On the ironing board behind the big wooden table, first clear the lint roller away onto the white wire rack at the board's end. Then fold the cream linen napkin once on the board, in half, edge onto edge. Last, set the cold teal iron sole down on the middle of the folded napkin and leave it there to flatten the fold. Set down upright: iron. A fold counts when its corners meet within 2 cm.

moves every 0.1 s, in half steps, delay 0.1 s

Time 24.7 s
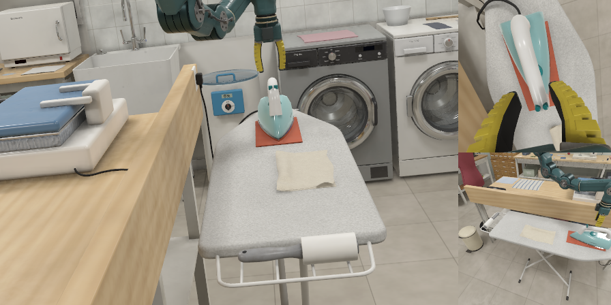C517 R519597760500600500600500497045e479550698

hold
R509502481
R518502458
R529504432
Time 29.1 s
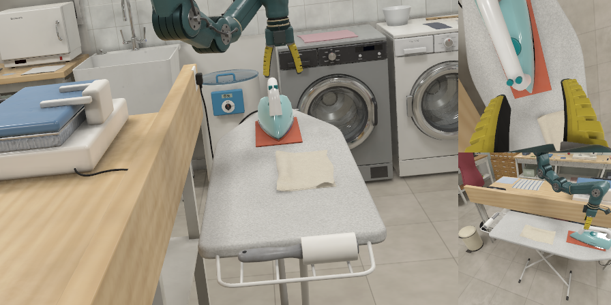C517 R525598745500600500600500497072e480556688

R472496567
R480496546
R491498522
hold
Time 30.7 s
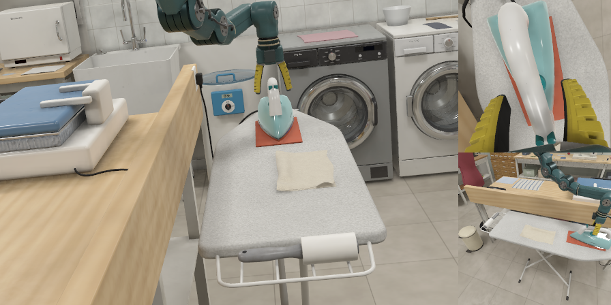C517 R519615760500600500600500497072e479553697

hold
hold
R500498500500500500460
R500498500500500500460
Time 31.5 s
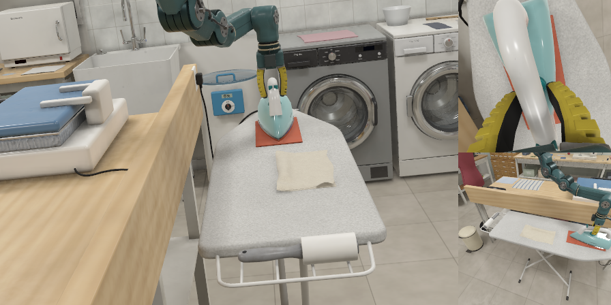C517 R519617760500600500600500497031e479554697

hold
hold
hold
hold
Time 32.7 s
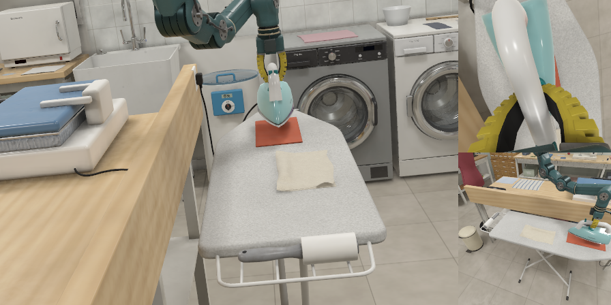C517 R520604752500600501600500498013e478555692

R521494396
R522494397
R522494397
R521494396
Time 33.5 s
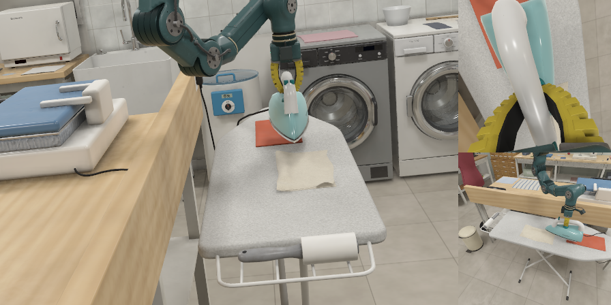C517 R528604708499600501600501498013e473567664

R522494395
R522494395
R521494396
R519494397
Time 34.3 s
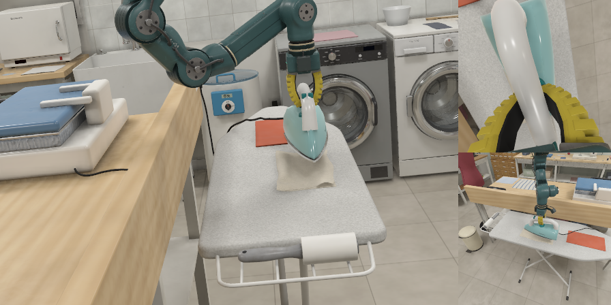C517 R536605667499600501600501498013e467569650

R506492480499502499500
hold
hold
hold
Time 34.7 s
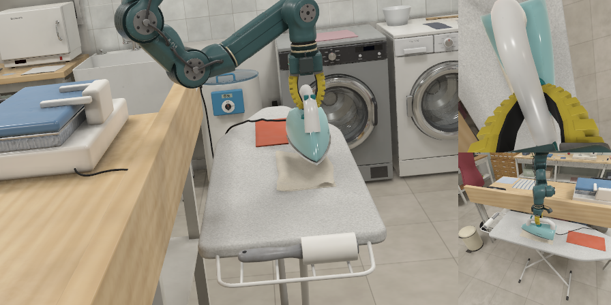C517 R536605664500600500600500497013e467570649

hold
R503492500
hold
hold
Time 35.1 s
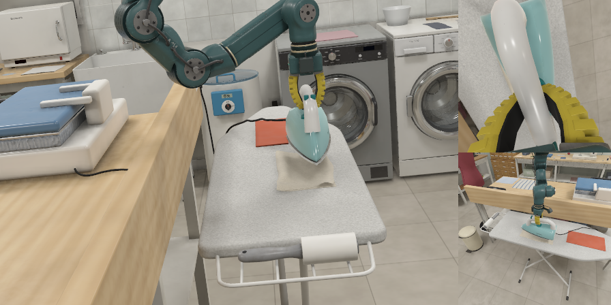C517 R536605664500600500600500497013e467570649

R503492500
hold
hold
hold
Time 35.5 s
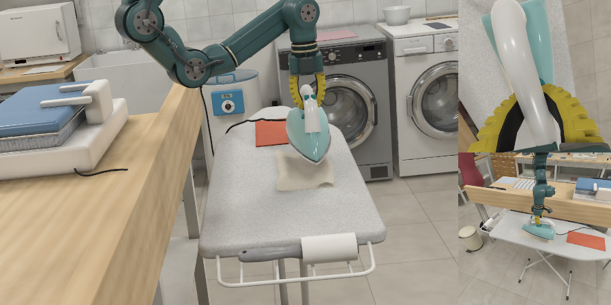C517 R537605664500600500600500497013e467570649

hold
R500506500
R494520500
R489528500
R486526499
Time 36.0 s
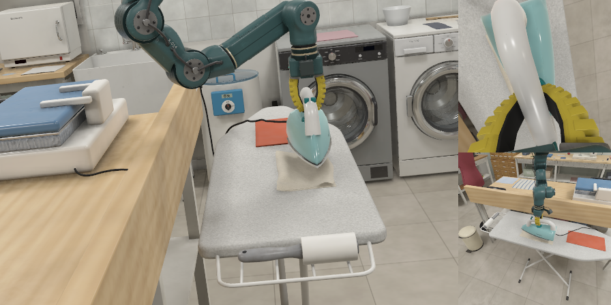C517 R536608664500600500600500497013e466570649

R482524501
R479520501
R480516502
R486510499
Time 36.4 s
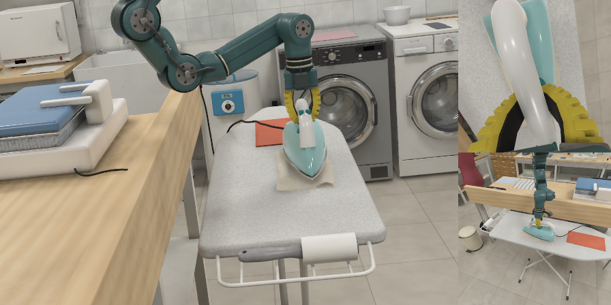C517 R532615664500600500600500497013e461571646

R490508501
R494506500
hold
R500494500
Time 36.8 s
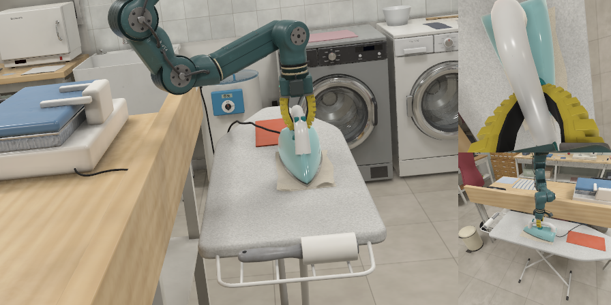C517 R529618664500600500600500497013e458572645

hold
R500494500
hold
hold
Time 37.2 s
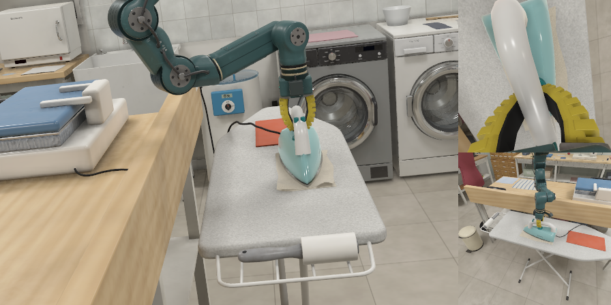C517 R529618664500600500600500497013e458572645

hold
hold
R500502500500500500540
R500502500500500500540
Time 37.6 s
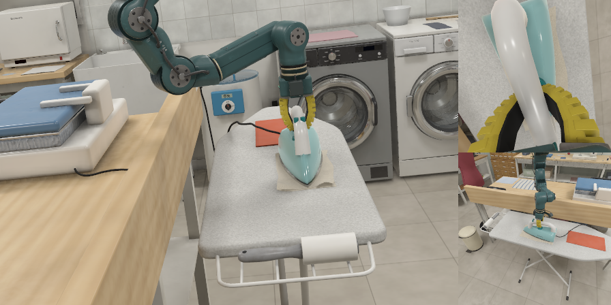C517 R529618664500600500600500497013e458572645

R500498500500500500540
R500496500500500500540
R500498500499500501540
R497502500499500501540
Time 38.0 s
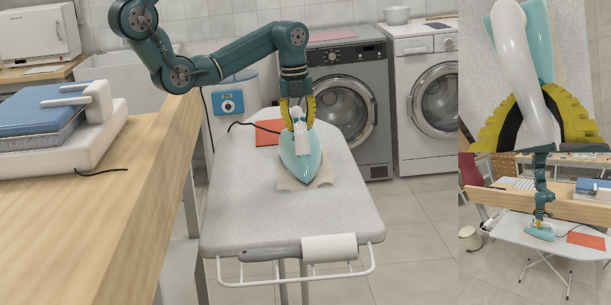C517 R530618664501600501600499497028e458572645

R499502499500500500530
hold
hold
hold
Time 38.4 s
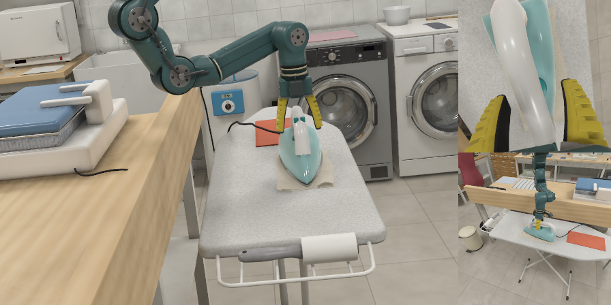C517 R529619664500600500600500497073e458572645

hold
hold
R500496500
R500482500
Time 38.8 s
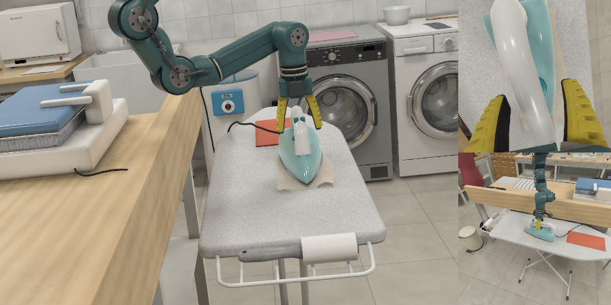C517 R529619664500600500600500497073e458572645

R500464500
R500442500
R500426500
R501418501
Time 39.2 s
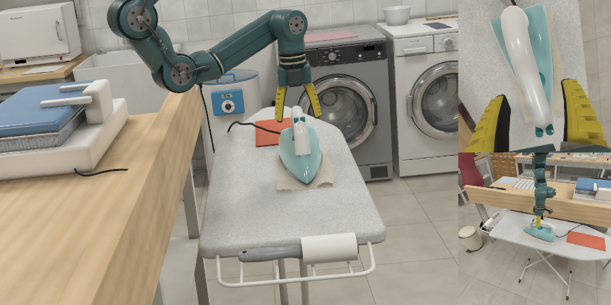C517 R529609664501600500600499497073e459571645

R501418501
R500432500
R499454499
R500476500
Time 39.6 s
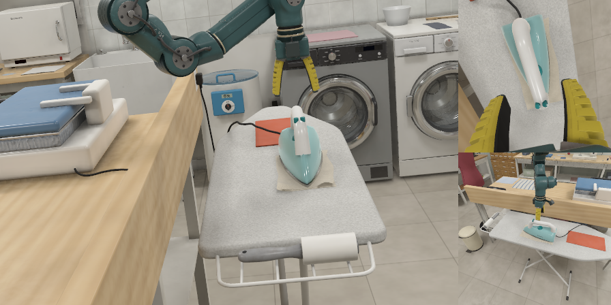C517 R529594664500600500600500497073e461562646

hold
hold
hold
hold
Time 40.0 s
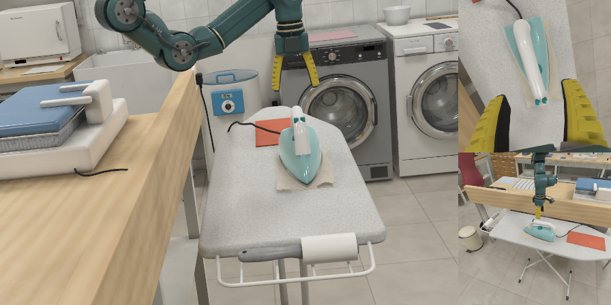C517 R529592664500600500600500497073e461559646

hold
hold
hold
hold
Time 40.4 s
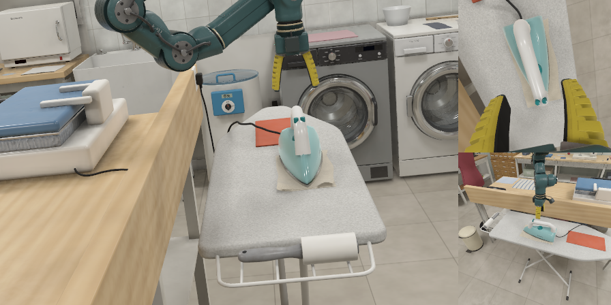C517 R529592664500600500600500497073e461559646

hold
hold
hold
hold
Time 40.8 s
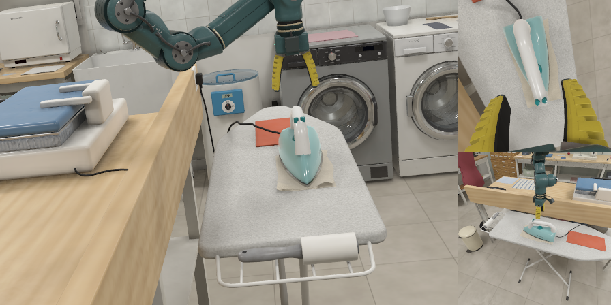C517 R529592664500600500600500497073e461559646

done
